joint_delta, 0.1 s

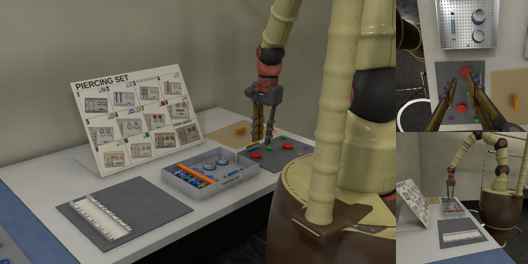R joints 20 11 43 95 1 30 60, 504 -169 78, 1 1 -100, 99 15 1, 28. Torso joints 298. Base. Camera -428 726 605, 77 -52 -37, -56 -83 2

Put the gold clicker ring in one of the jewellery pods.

R551506497494490503457500 B500500500
